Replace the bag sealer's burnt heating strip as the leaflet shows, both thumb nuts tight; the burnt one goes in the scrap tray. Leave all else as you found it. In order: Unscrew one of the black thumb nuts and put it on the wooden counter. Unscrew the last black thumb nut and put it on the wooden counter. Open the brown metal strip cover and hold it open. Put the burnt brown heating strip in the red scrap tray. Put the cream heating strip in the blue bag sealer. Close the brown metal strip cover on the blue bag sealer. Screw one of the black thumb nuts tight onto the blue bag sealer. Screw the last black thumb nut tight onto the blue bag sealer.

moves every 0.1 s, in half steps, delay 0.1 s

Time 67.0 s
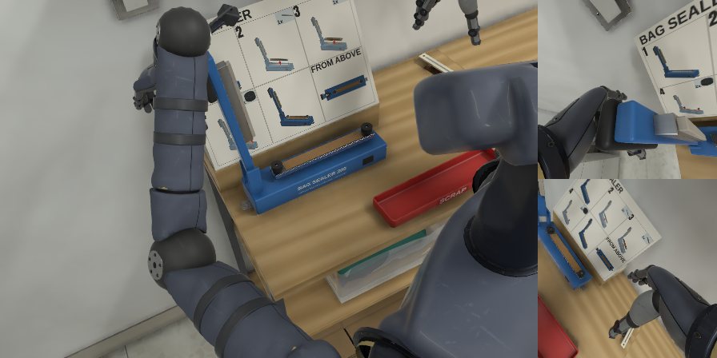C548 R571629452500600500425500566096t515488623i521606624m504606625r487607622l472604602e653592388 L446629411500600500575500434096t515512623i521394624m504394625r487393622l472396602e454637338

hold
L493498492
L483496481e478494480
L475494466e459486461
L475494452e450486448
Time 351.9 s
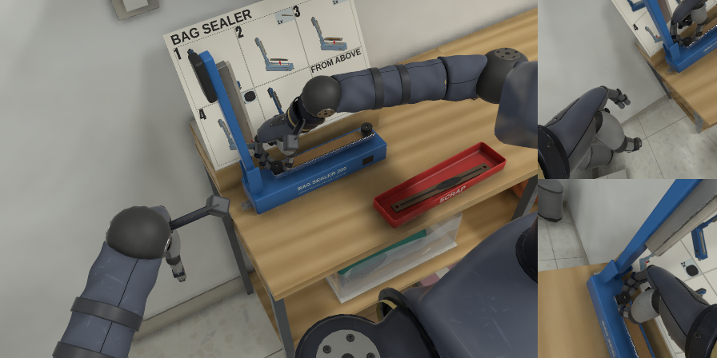C548 R484679421501600500405501531024t515529624i524568625m507567625r491540566l479539559e587633417 L443656353500600500541500409070t515495624i524411625m507411625r490460566l479461560e433625254

R500498500501478502500t501511497i499494499m499494499r500500497l501500497
Rr500500497l501500497
Rt501509498i500494499r500500497l501501498
Rt501506499i500495499m500498499r500500497l500500498
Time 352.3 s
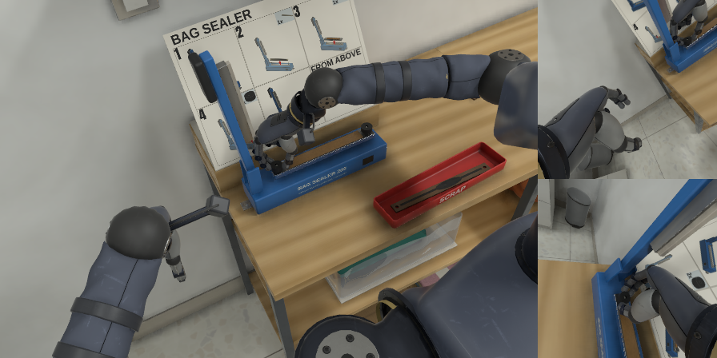C548 R484679421500600501402500522020t515531624i523567625m506565625r491540563l479539556e588634418 L443656353500600500541500409070t515495624i524411625m507411625r490460566l479461560e433625254

Rt501512497i499493498m500495498r499500497l500500498
Rt502517494i499491497m500493497r499500497l500500498
R499500498500510500500i499490497l500501498
R501500497500524500500t502518494i499489497m500492497r500501498l500501498
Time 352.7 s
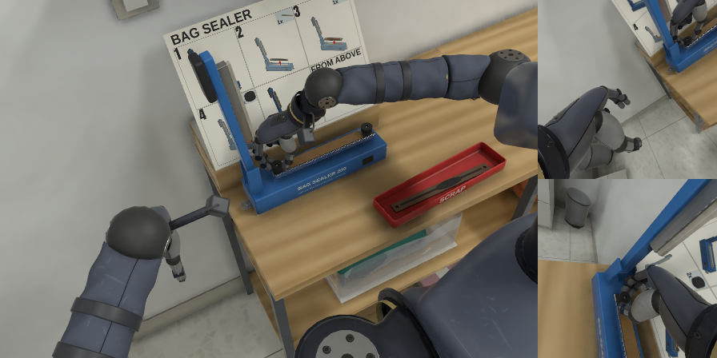C548 R484679421500600500403500523018t515532624i524566625m506564625r490540559l479540554e588634418 L443656353500600500541500409070t515495624i524411625m507411625r490460566l479461560e433625254

R499498498500532500500t502519494m500492497r500501498l500501498
R500498500500534500500t504521492i498487496m500490496
R500498500500536500500t505519494i498490497m500491497r500501498l500501499e489484498
R500498500500536500500l500501499
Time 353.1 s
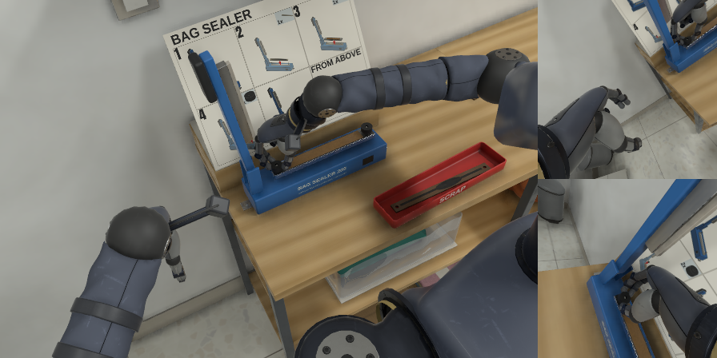C548 R484679421500600500412500548018t512532623i524565625m506565625r490541557l478541552e586632417 L443656353500600500541500409070t515495624i524411625m507411625r490460566l479461560e433625254

R500498500500536500500t506522492i498489497m500489496r500502499
R501498502500536500500t508525491i497488497m500488495
R501498502500534500500t509526490i497488496m499487494
R501498502499534498500t510526490
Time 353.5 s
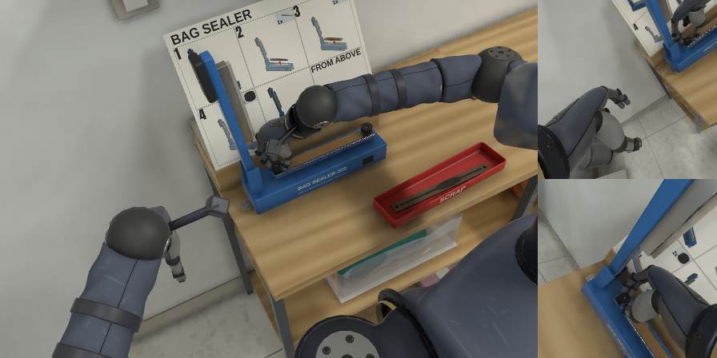C548 R484679421499600500428500569017t510533623i524564625m507565625r490542556l478542551e583631416 L443656353500600500541500409070t515495624i524411625m507411625r490460566l479461560e433625254

R501500502499530498500t511524491
R501498502502522499500
R503498501502516499500t511523491i498490497m500489496
R503498501500512500500
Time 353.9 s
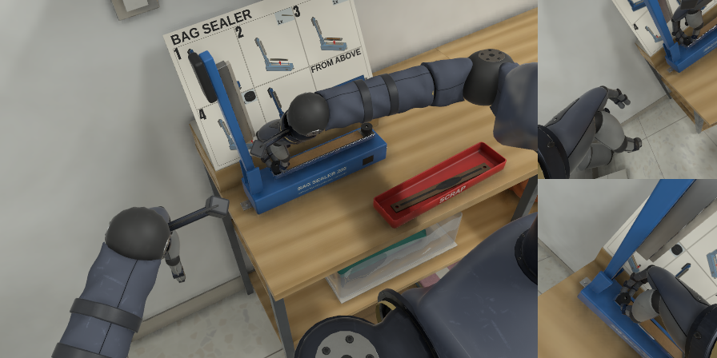C548 R484679421500600500441500580017t511533624i524563625m506565625r490543556l478542551e579631415 L443656353500600500541500409070t515495624i524411625m507411625r490460566l479461560e433625254

R503498503500512500500t512523491
R501498502500512500500
R501498502500510500500t513522492
Rt513521492
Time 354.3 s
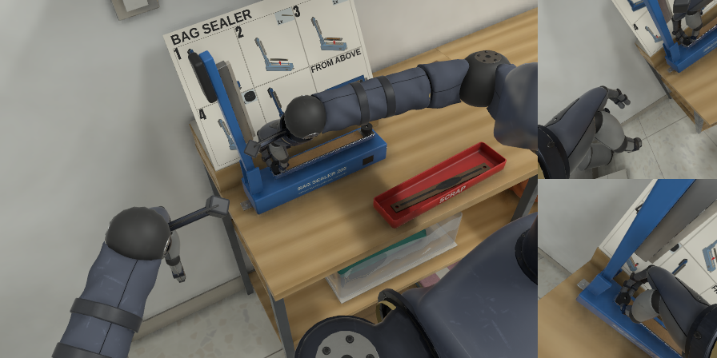C548 R484679421500600500447500585017t511533624i525564625m507565625r490543556l478542551e577631414 L443656353500600500541500409070t515495624i524411625m507411625r490460566l479461560e433625254

hold
R500500500500500500500i497491497m499489496
hold
hold
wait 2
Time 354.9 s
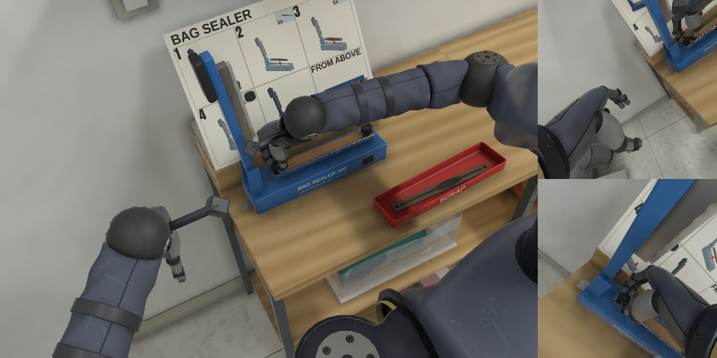C548 R484679421500600500447500585018t514532624i524564625m506565625r490543556l478542551e577631414 L443656353500600500541500409070t515495624i524411625m507411625r490460566l479461560e433625254

Rt509517494i498492497m499491496
Rt504507498i499497499m500497499
Rt500499500i500501500m500501500
Rt500498500i500502500m500502500
Rt501497500i500503500m500503500
Rt501496500i500504500m500504500
Rt501493500i500506500m500504500r500498503l500499501
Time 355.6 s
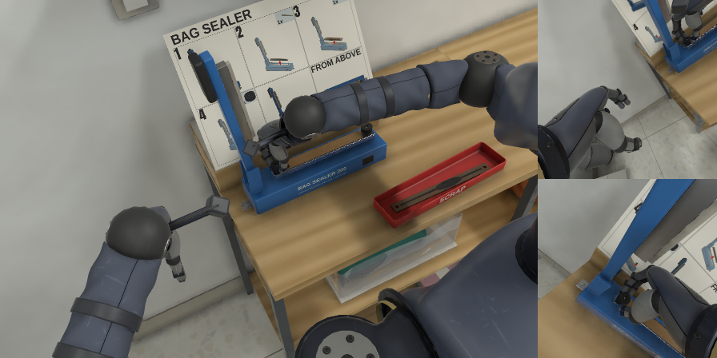C548 R484679421500600500447500585025t514528624i524568625m506568625r490543556l478542551e577631414 L443656353500600500541500409070t515495624i524411625m507411625r490460566l479461560e433625254

Ri500504500r500498506l501498505
Rt501496500i500501500r500498506l500498504
Rr500500503l501498504
R502498499r500500502l500499504
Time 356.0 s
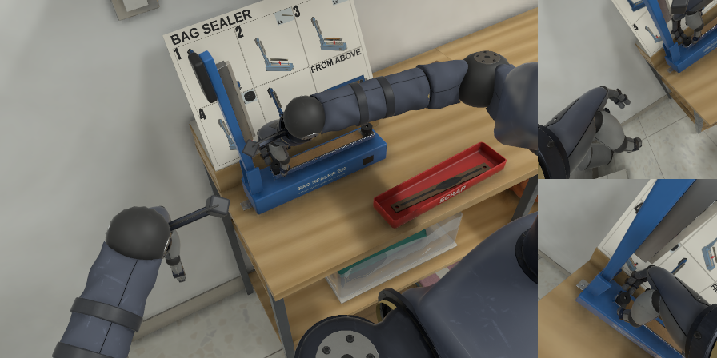C548 R484679421500600500447500585033t514523624i524571625m506571625r490540562l478539555e577631414 L443656353500600500541500409070t515495624i524411625m507411625r490460566l479461560e433625254

R502484499r500500502l501500504
R501466497t500496500i500504500m500504500
R510446481t500495500i500505500m500505500r500500502
R525434464t500496500m500504500r500500502l500500501
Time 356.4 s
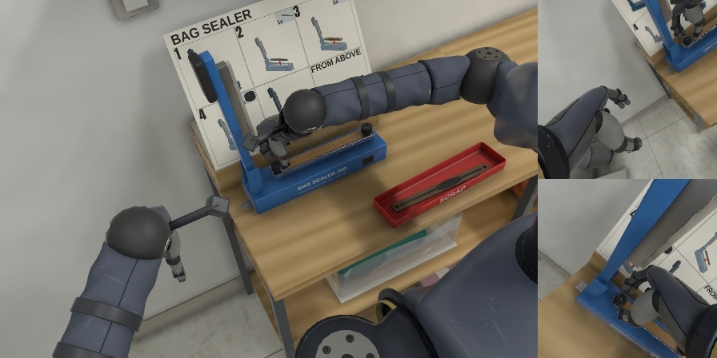C548 R485673419500600500447500585039t515520624i524573625m506574625r490540564l479539559e578627414 L443656353500600500541500409070t515495624i524411625m507411625r490460566l479461560e433625254

R552438456500498500500t500494500i500506500m500506500
R580452455t501497500i500503500m500503500e562470521
R597464457499496498500t501493500i500507500m500507500
R604474459499496498500t500497500i500503500m500502500
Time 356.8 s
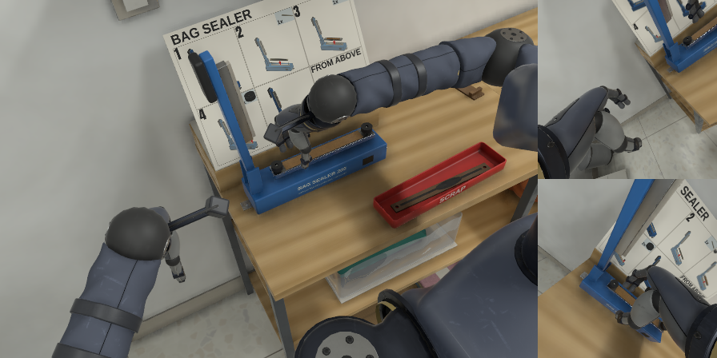C548 R500661409500600501446499584049t515515624i524579625m506579625r490540566l479539560e589621418 L443656353500600500541500409070t515495624i524411625m507411625r490460566l479461560e433626254

R605478461497496499500t500493500i500507500m500507500
R603478462497496499500t500498500i500502500m500502500
R597478464499496498500t500493500i500507500m500507500
R588482467499496496500t500498500i500502500m500502500e566484502
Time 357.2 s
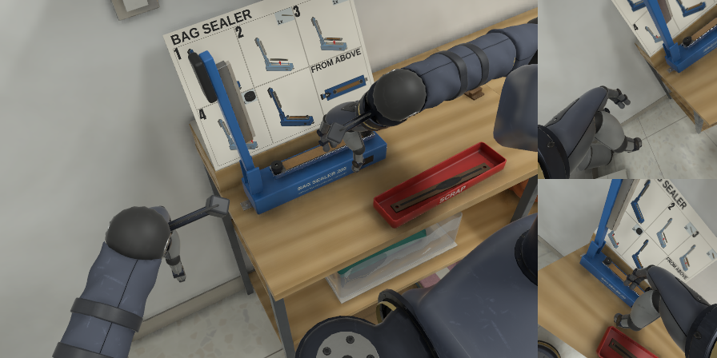C548 R522656401499600501443499582060t515510624i524584625m506585625r490540566l479539560e606620420 L443656353500600500541500409070t515495624i524411625m507411625r490460566l479461560e433626254

R565488473499496496500t500495500i500505500m500505500
R538492482
R518498492
hold
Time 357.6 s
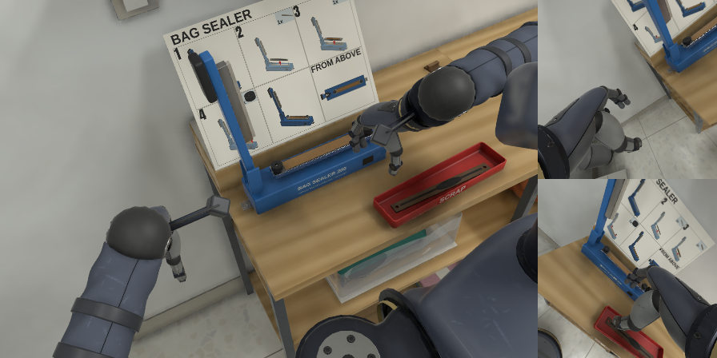C548 R532654397500600500442500581069t515505624i524589625m506589625r490540566l479539560e613618420 L443656353500600500541500409070t515495624i524411625m507411625r490460566l479461560e433625254

hold
hold
hold
hold
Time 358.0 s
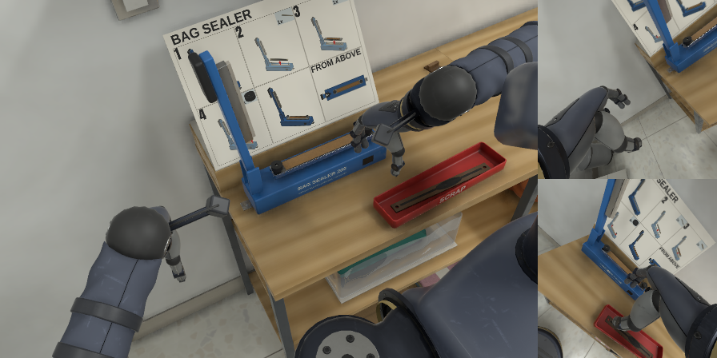C548 R532654396501600500442500581070t515505624i524589625m506589625r490540566l479539560e613618420 L443656353500600500541500409070t515495624i524411625m507411625r490460566l479461560e433625254

hold
hold
hold
hold
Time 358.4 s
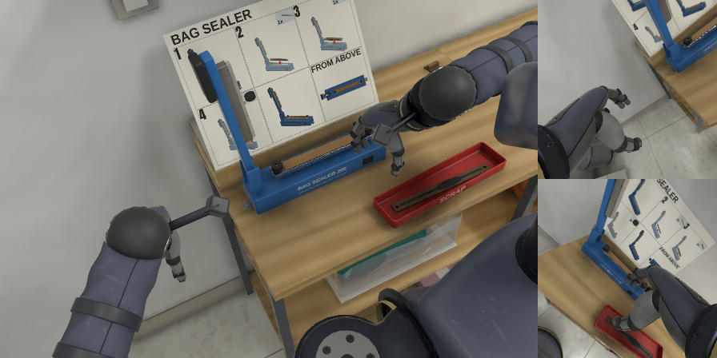C548 R532654397501600500442500581070t515505624i524589625m506589625r490540566l479539560e613618420 L443656353500600500541500409070t515495624i524411625m507411625r490460566l479461560e433625254

done
